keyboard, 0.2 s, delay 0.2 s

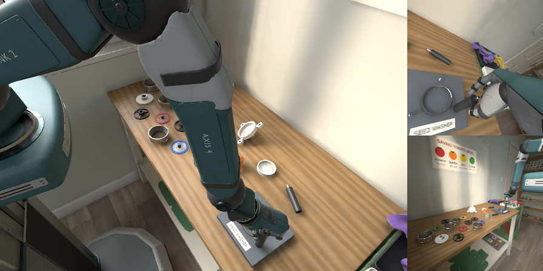R 159 616 242, 0 100 0, 99 0 -15, 10, tips 5 29 125, 25 63 125, 7 45 69. Camera 718, 0 72 69, 100 0 0

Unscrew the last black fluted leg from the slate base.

> x7 thumb 0 8 -2 index 1 -8 -2
